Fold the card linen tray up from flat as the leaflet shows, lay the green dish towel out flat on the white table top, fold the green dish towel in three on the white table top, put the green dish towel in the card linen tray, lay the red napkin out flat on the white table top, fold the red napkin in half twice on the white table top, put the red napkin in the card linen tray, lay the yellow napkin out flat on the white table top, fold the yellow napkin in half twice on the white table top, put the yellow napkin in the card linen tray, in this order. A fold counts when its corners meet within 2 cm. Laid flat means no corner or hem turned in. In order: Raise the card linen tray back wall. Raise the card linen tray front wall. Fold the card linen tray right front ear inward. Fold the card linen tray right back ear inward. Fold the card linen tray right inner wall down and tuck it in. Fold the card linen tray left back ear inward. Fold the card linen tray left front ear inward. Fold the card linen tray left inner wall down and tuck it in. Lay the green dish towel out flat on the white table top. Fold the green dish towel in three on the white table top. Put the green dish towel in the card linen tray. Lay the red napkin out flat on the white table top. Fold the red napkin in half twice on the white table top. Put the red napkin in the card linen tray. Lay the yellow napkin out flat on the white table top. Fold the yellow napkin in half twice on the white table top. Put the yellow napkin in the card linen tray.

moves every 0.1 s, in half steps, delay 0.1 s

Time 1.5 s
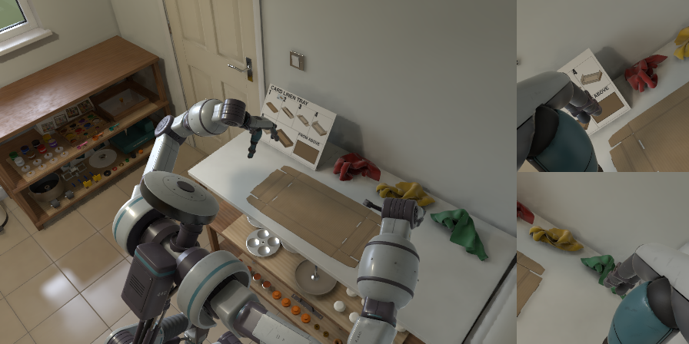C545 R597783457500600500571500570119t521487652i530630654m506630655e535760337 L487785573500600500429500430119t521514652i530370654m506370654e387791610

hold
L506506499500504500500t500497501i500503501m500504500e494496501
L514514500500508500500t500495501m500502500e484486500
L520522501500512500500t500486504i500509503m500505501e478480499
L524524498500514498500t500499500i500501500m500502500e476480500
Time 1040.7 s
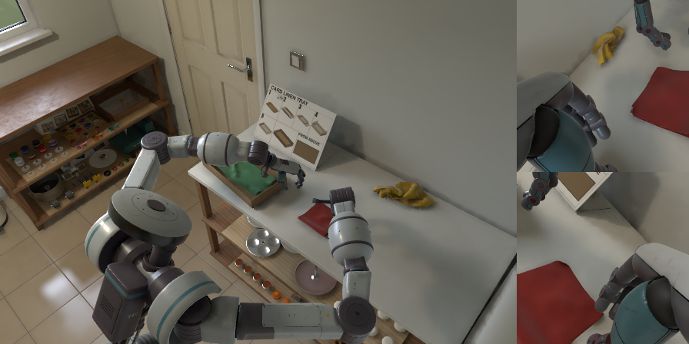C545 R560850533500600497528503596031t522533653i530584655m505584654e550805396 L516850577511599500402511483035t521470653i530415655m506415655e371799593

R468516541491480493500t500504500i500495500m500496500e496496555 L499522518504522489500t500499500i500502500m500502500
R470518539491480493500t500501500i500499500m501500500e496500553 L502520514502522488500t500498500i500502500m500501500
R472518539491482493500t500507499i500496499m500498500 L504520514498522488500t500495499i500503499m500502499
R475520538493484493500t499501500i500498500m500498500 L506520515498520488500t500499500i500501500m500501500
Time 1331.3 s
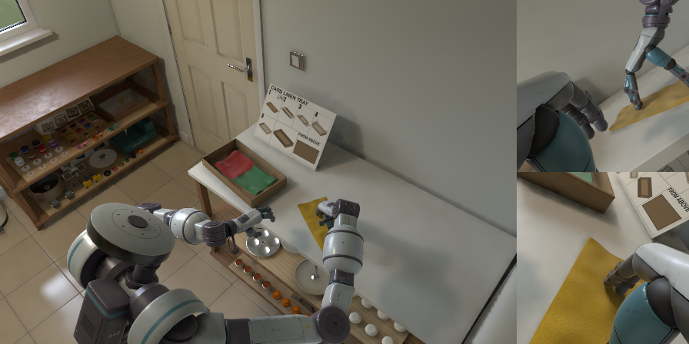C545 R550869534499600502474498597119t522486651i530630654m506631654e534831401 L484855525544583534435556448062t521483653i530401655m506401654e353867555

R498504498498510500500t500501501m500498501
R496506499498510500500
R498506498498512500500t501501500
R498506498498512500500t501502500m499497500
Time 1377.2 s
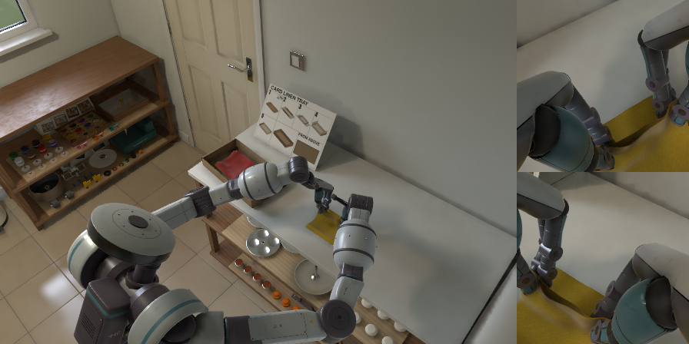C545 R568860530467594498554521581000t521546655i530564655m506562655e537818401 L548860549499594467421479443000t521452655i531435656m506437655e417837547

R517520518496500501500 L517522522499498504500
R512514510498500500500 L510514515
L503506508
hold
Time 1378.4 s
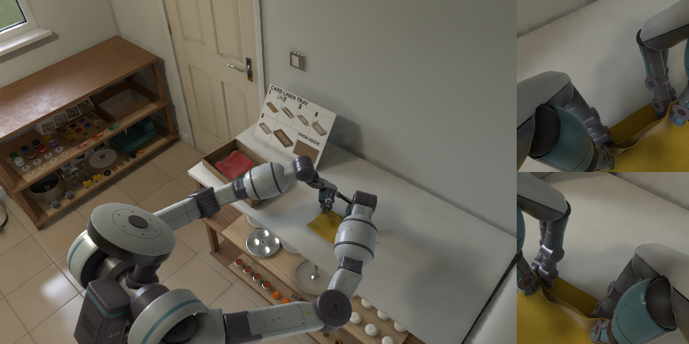C545 R572864534465594495554524581000t521546655i530564655m506562655e535819409 L552864553497594465422476443000t521452655i531435656m506437655e422835544

R503504506t500509498i500500499m500500499 L504502501t501493497i499505498
R501504506504500497500t500502498i500505500m500505499 L505502503503500495500t500499499i499498499m500496500
R503502508506500497500t500505499i500503501m500502500 L509502505505500495500t500497499i499501499m500498500
R505502507507500495500t500503498i500507500m500505500e502500490 L509504505507500493500t501500499i499497499m500494501
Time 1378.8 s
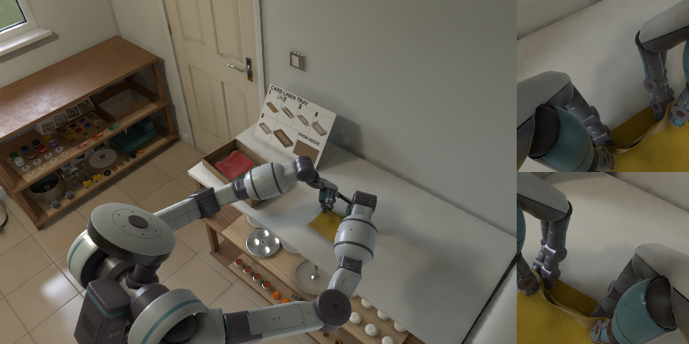C545 R572865535466594496554523581000t521546655i530565655m506564655e535819409 L553865554498594466421478442000t521452654i530434656m506436654e422835543

R505500509509500493500t501504498i500503498m500501500 L511500504507500491500t501499499i499500499m500498500
R505500509513500492500t501499499i500506497m500504500 L507500507506500489500t501503499i500496498m500496500
R505500509513500492500t501499499i500502497m500501500 L507498507508500489500t501502500i500498499m500499500
R507500507511500492500t501495500i500505499m500504500 L507500507508500489500t501506500i500494499m500496500e485506508
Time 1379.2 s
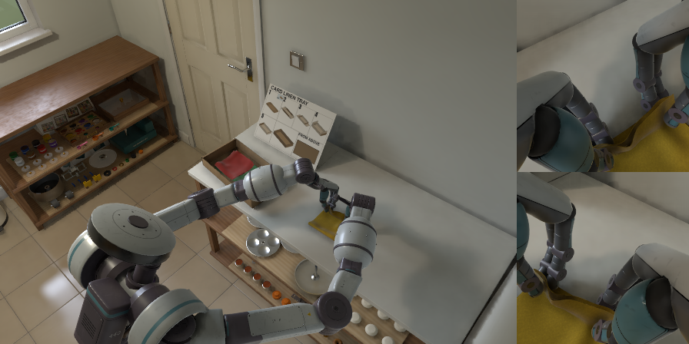C545 R573865537470596502555515582000t521550653i530570654m506568654e535820407 L555865555504595470420485442000t521452653i529432654m506432654e421837544

R505498507509500495500t500492501i500504501m500506500 L507500505507500491500t500507500i500493501m500493500
Rt500489501i500507502m500509500 Lt500509500i500491501m500490500
Rt499489500i500508501m500511500 L502502500t500510500i500491501m500489500
R500500500502500500500t500491500i500507501m500509500
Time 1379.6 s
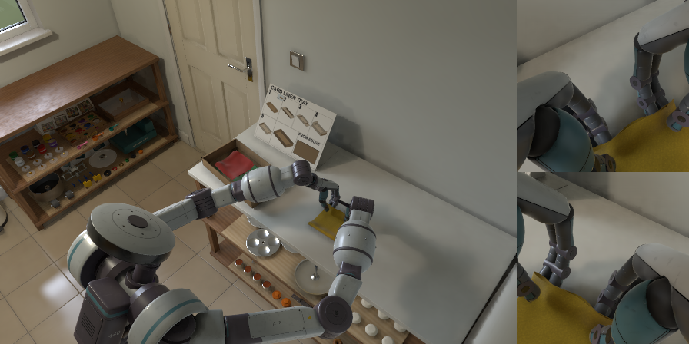C545 R575865538474596508555508583013t522542653i530576654m506574654e535821405 L557865556510596475420493441015t521459653i530424654m506424654e418838545

Lt500505500i500496500
hold
Ri500501500
hold
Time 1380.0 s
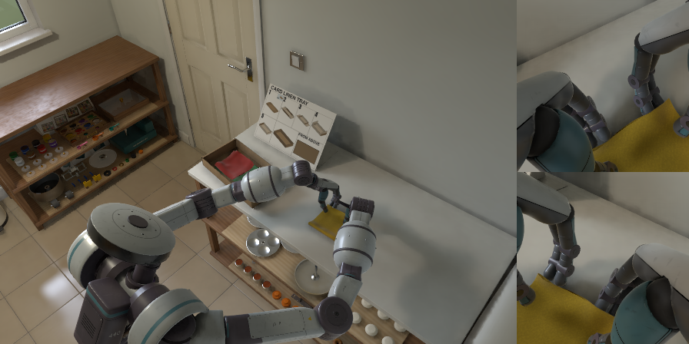C545 R575865538474596509555507583029t521533653i530583655m506583654e535822404 L557865556510596475420493441030t521467653i530417654m506417654e418838545

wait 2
R503500504t500498500i500502500m500502500 L500500502502500498500t500502500i500498500m500498500
R503500506502500498500 L503498504503500495500
R503498508504500497500t500495500i500505500m500505500 L505498505503500495500t500505500i500495500m500495500
R505498505506500497500t500499500i500501500m500501500 L507498505t500502500i500498500m500498500
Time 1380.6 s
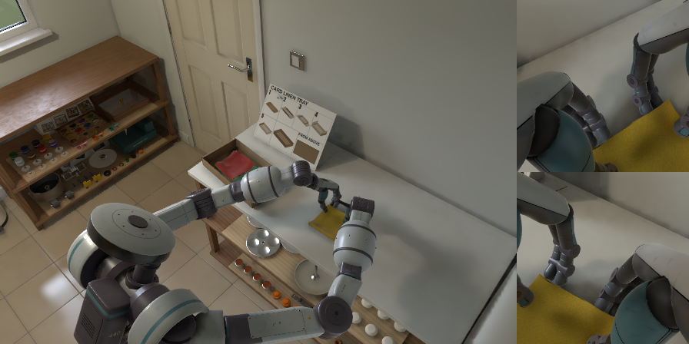C545 R575865539475596510555506583032t521532653i530585655m506585654e535822405 L557865557511596476419494441032t521468653i530415654m506416654e418838545

R505498505506500497500t500496500i500504500m500504500 L507498505503500495500t500505500i500496500m500496500
R505498503504500497500t500499500i500501500m500501500 L507496503503500495500t500502500i500499500m500498500
R503490504503500495500t500495500i500504500m500504500 L502488502503500495500t500505500i500496500m500495500
R502482502503500495500t500499500i500501500m500501500 L500476500505500495500t500502500i500499500m500498500
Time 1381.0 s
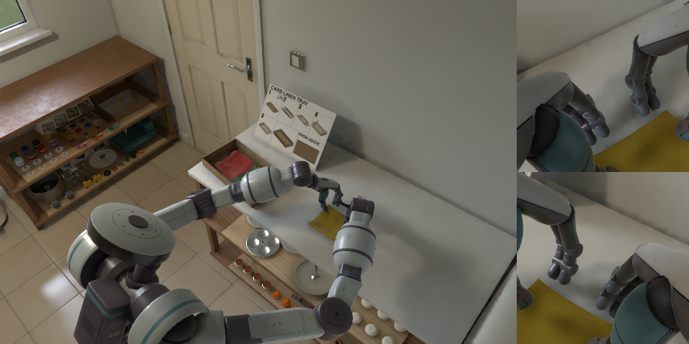C545 R576865540477596513555503583040t521528653i530588655m506588654e535822404 L559865558514597478419498441041t521473653i530411654m506411654e418839545

R500474500505500493500t500496500i500504500m500504500 L496468501507500495500t500505500i500495500m500496500
R500470498505502493500t500499500i500501500m500501500 L494464501510500497500t500502500i500498500m500499500
R499468496503502493500t500495500i500504500m500504500 L488464502510500497500t500505500i500495500m500496500
R497468496501500492500t500499500i500501500m500501500 L482466499510500498500t500501500i500499500m500499500
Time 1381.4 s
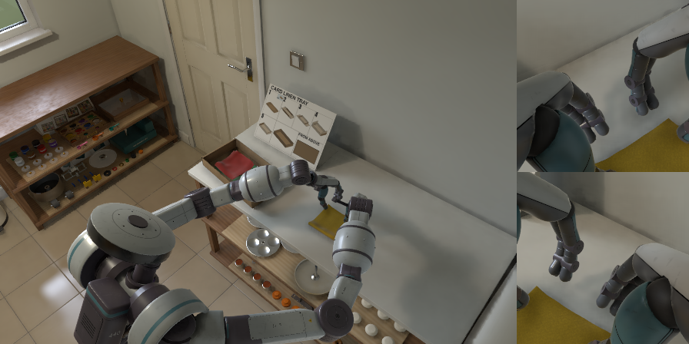C545 R576860541481597516556498583046t521525653i530591655m506591655e536821402 L558859558517597482419503441049t521476653i530408655m506408654e417838547

R495470493501500492500t500496500i500504500m500504500 L476470500508500499500t500504500i500496500m500495500
R494472489499500492500t500499500i500501500m500501500 L472470500508500499500t500501500i500499500m500499500
R496476484499500494500t500496500i500504500m500504500 L470476503508500499500t500505500i500496500m500495500
R494478487499500494500t500493500i500506500m500506500e505484483 L474480500506500499500t501505500i500495500m500496500
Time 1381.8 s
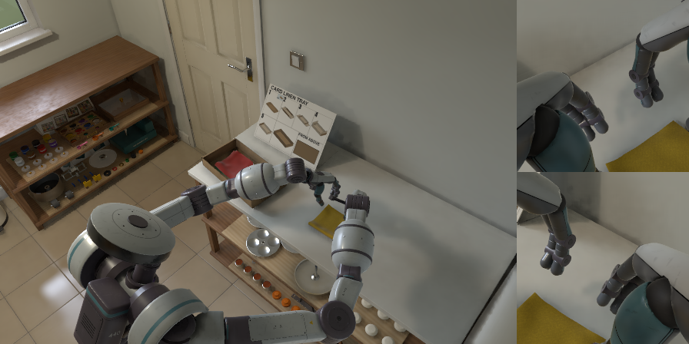C545 R576854539487598516556494583052t521522653i530594655m506595655e537819399 L554852559518598489420508441055t521479653i530404655m506404655e412837550

R495488491 L484490500m500496500
L494496499
hold
hold
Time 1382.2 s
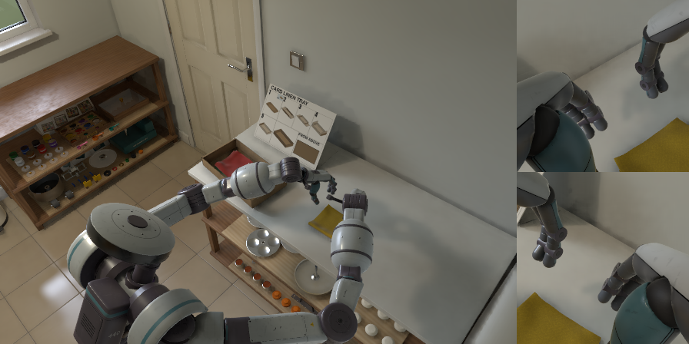C545 R575851537489598516556493583064t521516653i530600655m506600655e538817397 L550849559519598492420511441064t522484653i530400655m506400655e409838552

hold
Rt501500500 L500498500
L500498500
L500498500
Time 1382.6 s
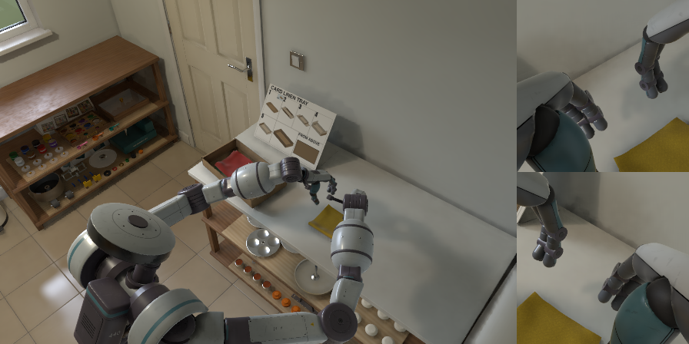C545 R575851537489598516556493583064t521515653i530600655m506600655e538817397 L550849559519598491420510441064t522484653i530400655m506400655e409837552

L500498500
hold
hold
hold
R487500494498502500500t500501500i500499500m500499500 L481496495504498499500e480502513
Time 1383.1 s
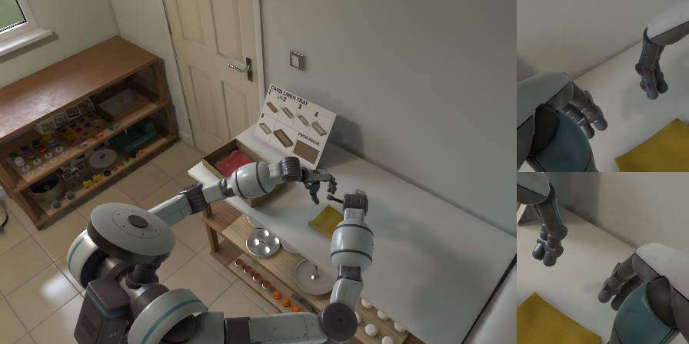C545 R575851537489598516556493583064t521515653i530600655m506600655e538817397 L550849559519598491420510441064t522484653i530400655m506400655e410837552

R474500486494504499500t500502500i500498500m500498500 L460490490508498497500i500501500
R463500481492504499500t500503500m500499500 L448486488509498495500
R461498482492504499500t500507500i500496500m500498500 L445484486509498495500t500499500m500501500
R461500482492506499500t500502500i500498500m500497500 L443488482512498496500
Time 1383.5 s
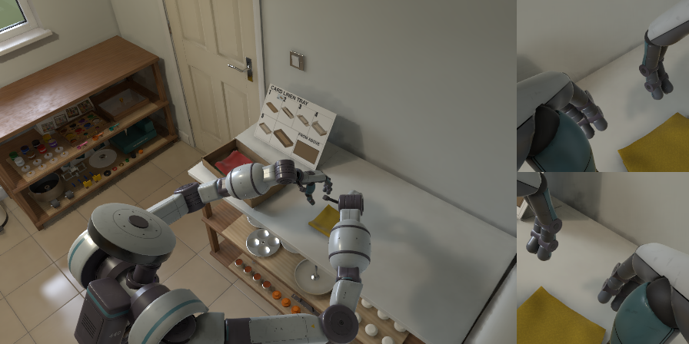C545 R571851535490599513557495582062t522517653i530599655m506599655e538817395 L544847557521598496421515441064t522484653i530400655m506400655e403839555

R460500480490506500500t500502500i500498500m500498500e502488490 L440492481512498496500
R459500482490506500500i500498500e503484493 L438494477511498494500
R459500482488506500500t500502500i500497500m500497500 L434492476513498494500
R459502482488506502500t500503500m500498500 L431500470513498494500e442518517
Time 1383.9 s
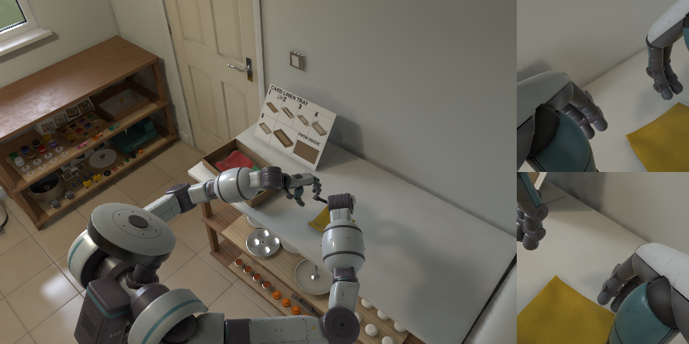C545 R563851530491599507561500579056t522520653i530596655m506597655e538815392 L532845554526597505423523441063t522484653i530400655m506401655e392843559

R461500484490504502500t500501500 L430502466513498494500e442518515
R463504485492504501500t500499500i500499500 L428508462513498492500e439522509
R463506485492504501500t500503500i500496500m500498500 L423508459513498492500e436524506
R464508487492504501500t500501500i500498500 L421512459511496492500e438526503
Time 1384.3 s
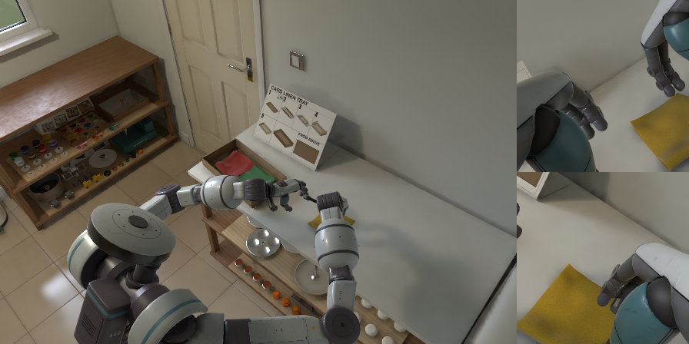C545 R554852527491600501564505577052t522522653i530594655m506595655e539814392 L517845547531594515425534443063t522483653i530400655m506401655e380848562

R464510489492504499500t500504500i500497500m500496500 L425514457511496492500e441526501
R468512491492504499500i500497500m500498500 L431518456511498492500e445526498
R472512490494502501500t500501500i500498500 L435520457511498492500e449524496
R476514491494502501500 L439524461511498494500e455524495
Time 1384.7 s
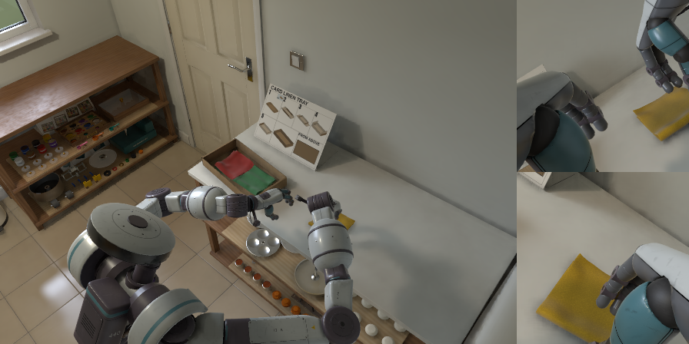C545 R547854524491600496566509574046t522525653i530590655m506591655e539814392 L502847539537590523429544444063t522483653i530400655m506401655e367853562

R481512493494502501500t500503500i500497500m500498500 L446522464509498495500e460524492
R483514496494502501500t500501500i500500499 L452524465509498495500e464524491
R488512498494504501500i500499500m500499500 L456522466507498495500e470522488
R488512500t500503500i500498500m500499500 L461524468507498495500e472520488
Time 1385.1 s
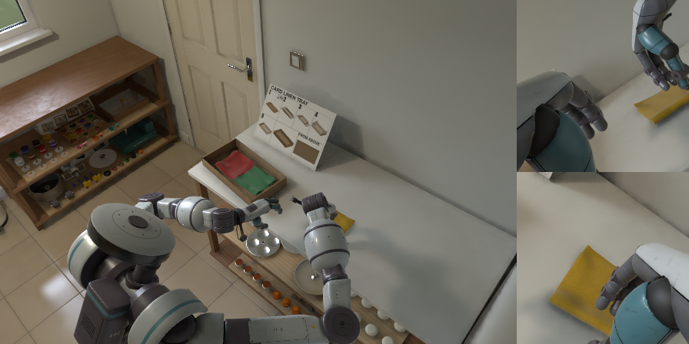C545 R543856522490599493567512573042t522526653i530587655m506590655e539814392 L490851531542586530433551447063t522483653i530400655m506401655e358858560

R490510502496502501500t500501500i500500501m500499500 L466522473508498497500
Rt500502500i500499500 L479514483
R498502500i500501500m500499500
L500500500500500500500
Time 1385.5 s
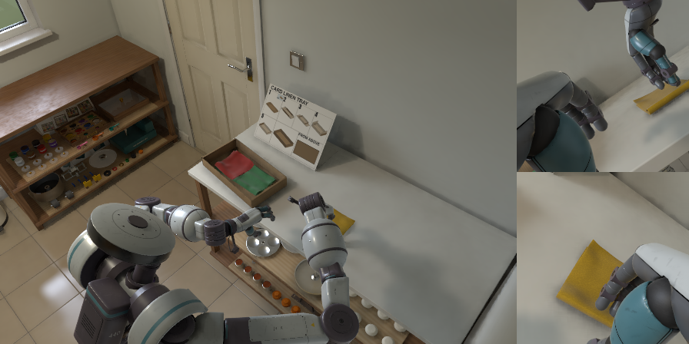C545 R541858522490599490569514571040t522528653i530587655m506589654e538815394 L483855526544583534435556449063t522484653i530400655m506401655e353862558

hold
hold
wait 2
L502502502
hold
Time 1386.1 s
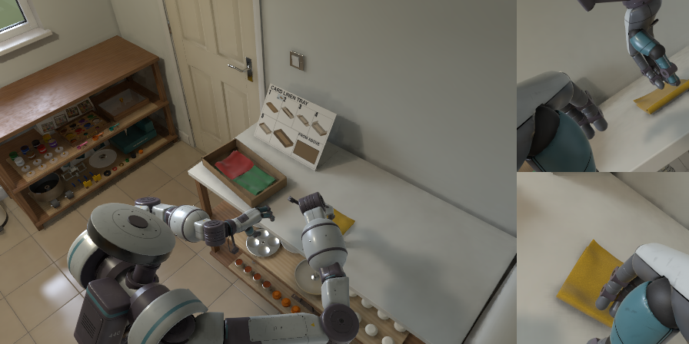C545 R541858522490599490569514571039t522528653i530587655m506588654e538815394 L484855526544583534435556449063t522483653i530400655m506401655e353862558

L500502500
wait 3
R505504503
R507506505
R507510507
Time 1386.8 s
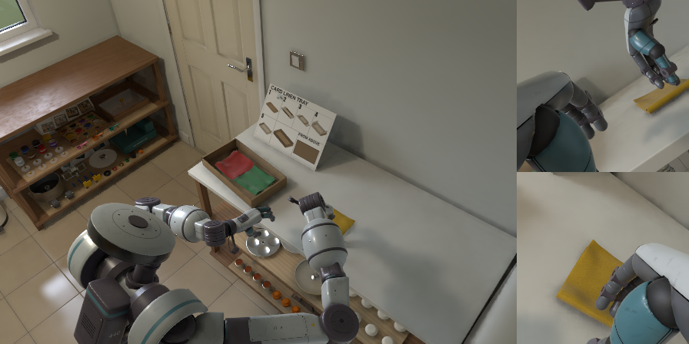C545 R541858523490599490569514571039t522528653i530587655m506588654e538815394 L484856526544583534435556449063t522483653i530400655m506401655e353862558

R507514509
R507516509
R505518505
R503518504
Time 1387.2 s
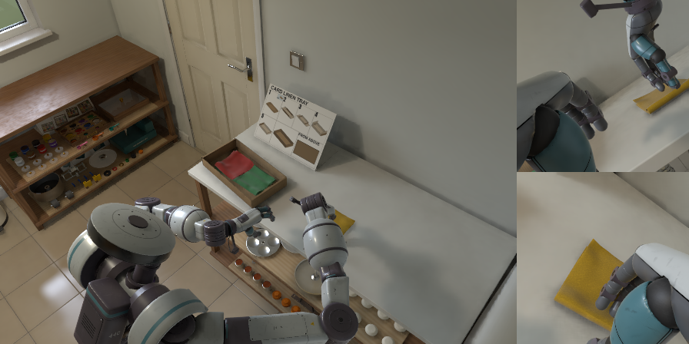C545 R543861524490599490569514571039t522528653i530588655m506588654e538816396 L484856526544583534435556449063t522483653i530400655m506401655e353862558

R502518502
R500516502
R500514500
hold
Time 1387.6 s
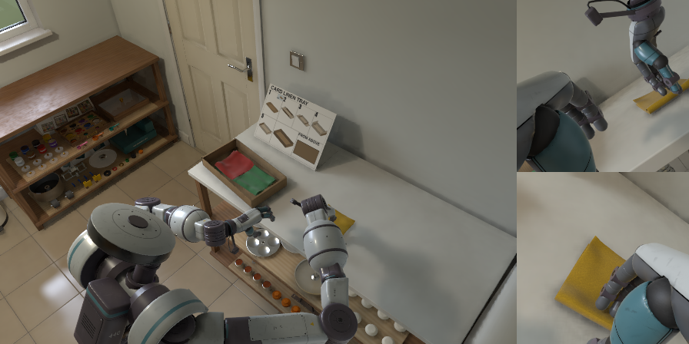C545 R543865525490599490569514571039t522528653i530588655m506588654e538818396 L484856526544583534435556449063t522483653i530400655m506401655e353862558

R497502496
R495500495
hold
R497500496
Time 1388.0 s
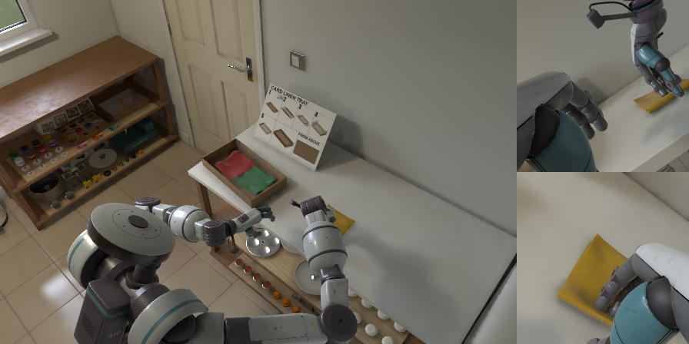C545 R542866524490599490569514571039t522528653i530588655m506588654e538819395 L484856526544583534435556449063t522483653i530400655m506401655e353862558

R495500495
R495500495
R495500495
hold
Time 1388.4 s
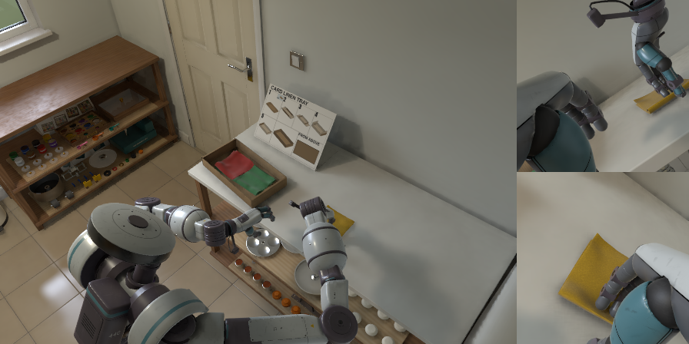C545 R542866523490599490569514571039t522528653i530588655m506588654e538819394 L484856526544583534435556449063t522483653i530400655m506401655e353862558

R497502496
hold
hold
hold
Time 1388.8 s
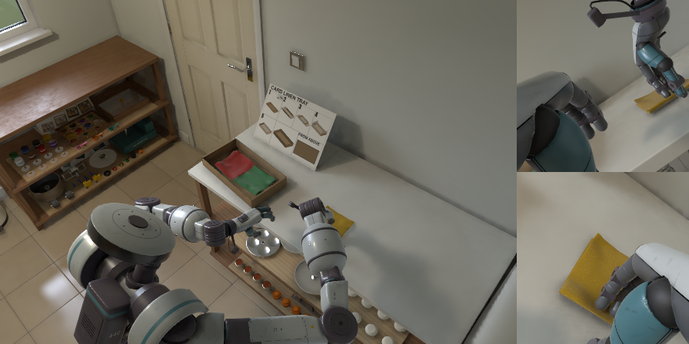C545 R541866522490599490569514571039t522528653i530588655m506588654e538819394 L484856526544583534435556449063t522483653i530400655m506401655e353862558

R498498500
R496498499
R495498497
R495498497
R493498497
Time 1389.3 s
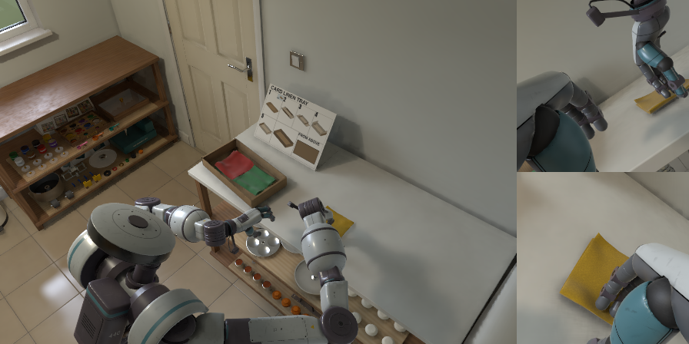C545 R540866522490599490569514571039t522528653i530588655m506588654e538819394 L484856526544583534435556449063t522483653i530400655m506401655e353862558

R493498497
R493498497
R495496497
R498492498e502488498
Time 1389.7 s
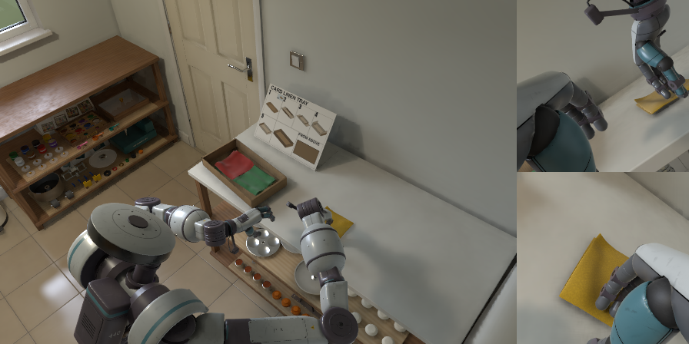C545 R539865522490599490569514571039t522528653i530588655m506588654e538819393 L484856526544583534435556449063t522483653i530400655m506401655e353862558

R502486500
R502480502
R500480502
R503476504
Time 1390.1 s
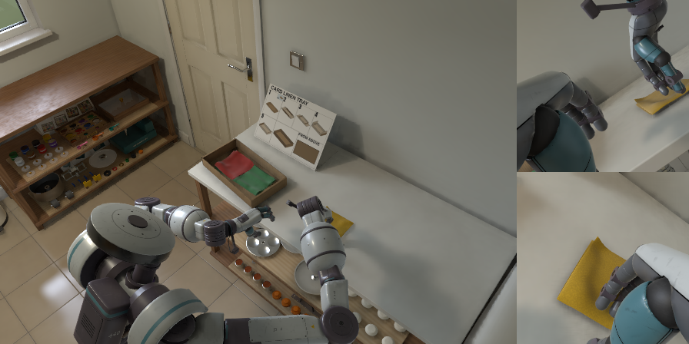C545 R539862522490599490569514571039t522528653i530588655m506588654e538817393 L484856526544583534435556449063t522483653i530400655m506401655e352862558

R505476505
R507478507
R507484507
R505490505
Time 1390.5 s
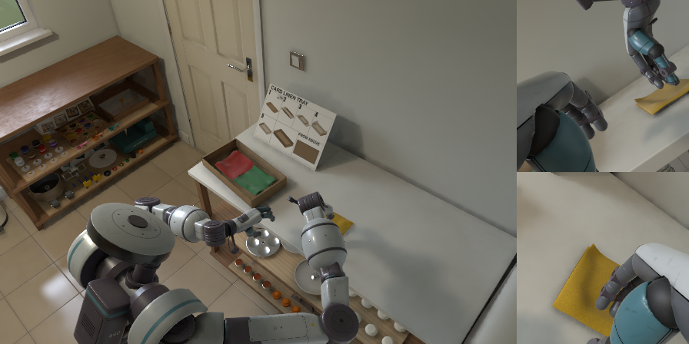C545 R540858523490599490569514571039t522528653i530588655m506588654e538815394 L484856526544583534435556449063t522483653i530400655m506401655e352862558

hold
R500500500
hold
R501500496t499499500i500501500m500501500 Lt500501500i500499500m500499500
R505492481503498495500 L507496503496496503500
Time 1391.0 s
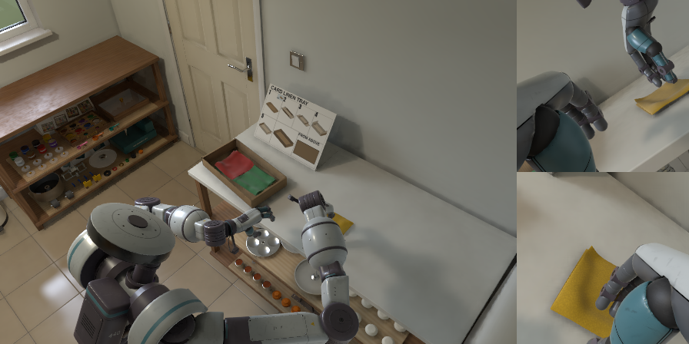C545 R541857523490599490569514571040t522528653i530588655m506588654e538814395 L484856526544583534435556449063t522484653i530400655m506401655e352862558

R511486464507496493500t500498500i500502500 L513490506495494505500t500502500m500498500
R515482453511496492500t500498500m500501500 L519486505495492507500t500503500i500498500m500497500
R517482453511494492500 L521486505495490507500t500502500m500499500
R515480453511494490500t500498500i500502500m500502500e501490429 L525488506493490507500t500503500i500497500m500497500
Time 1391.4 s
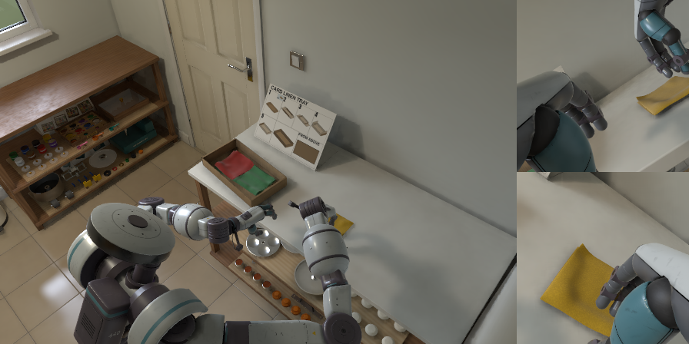C545 R543854516495600495567507574043t521526653i530589655m506590655e539814386 L486854527540585533435552444067t522486653i530399655m506398655e357862558

R513482452511494490500t500499500i500501500m500501500e501490427 L528490510493490509500t500501500i500499500m500499500
R508484448513494490500t500497500i500503500m500503500e496494422 L530488510493490509500t500504500i500496500m500496500e558490497
R506490446513494490500t500499500i500501500m500501500e492498420 L534494509491490509500t500501500i500499500m500499500e558490495
R506490446515494490500t500498500i500502500m500502500 L540494512491486509500t500504500i500496500m500496500e563490488
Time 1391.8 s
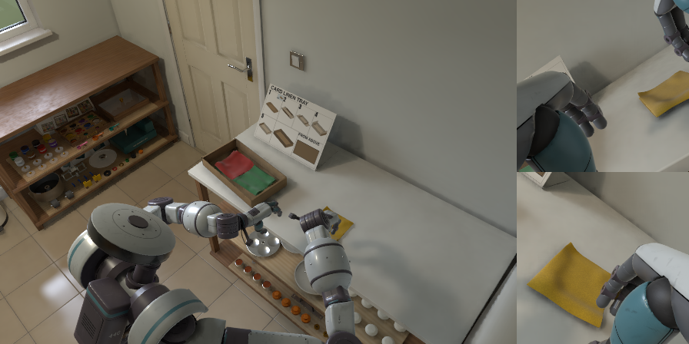C545 R546850506503600504564495577047t521524653i530592655m506592655e539813371 L492852529532589531437545437072t521488653i530396655m506396654e369861557

R502500447515494490500 L544500511489484510500t500501500i500499500m500499500e570498481
R501500443515496490500t500498500i500502500m500502500 L553498514489482508500t500504500i500496500m500496500e576494478
R498502436515496490500t500499500i500501500m500501500 L559498515489480508500t500501500i500499500m500499500e581492475
R496500434517494489500t500498500i500502500m500502500 L567498514487478508500t500504500i500496500m500496500e587488471
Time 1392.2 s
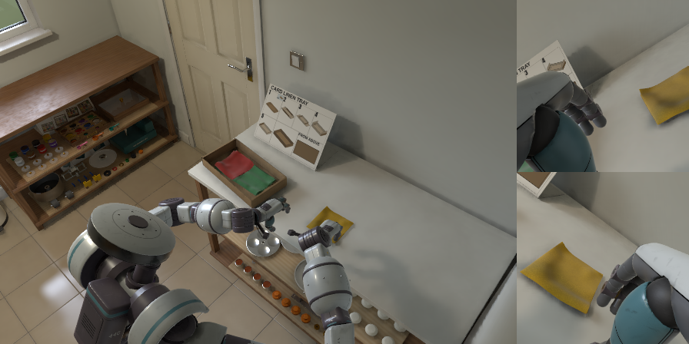C545 R547850495511598514560482578050t521523653i530593655m506594655e536813354 L501852531523594527442535426078t521491653i530393655m506393654e382860554

R492500436519494489500i500501500m500501500 L571496512487478508500t500501500i500499500m500499500e590484466
R491500443518494487500t500498500i500502500m500502500 L573500511487478510500t500504500i500496500m500496500e588480464
R490504449516494487500i500501500m500501500 L571502513487478510500t500501500i500499500m500499500e585478463
R491502457515494490500t500498500i500501500m500501500 L571502513487476508500t500504500i500496500m500496500e581478461
